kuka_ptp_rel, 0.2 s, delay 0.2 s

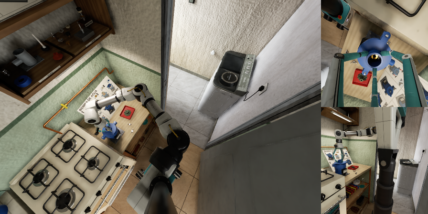R joints 84 23 -98 78 -94 79 -131, 559 -19 966, 0 0 -100, 99 11 0, 44, tips 0 -28 198, 23 14 199, -26 16 199. Torso joints 481. Base. Camera 19 -56 1986, 28 -36 -89, -78 -62 0

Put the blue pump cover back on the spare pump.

PTP_REL {A1 -0.26, A2 -0.12, A3 -0.09, A4 -0.29, A5 -0.14, A6 -0.23, A7 -0.13}
GRIP(29.8)
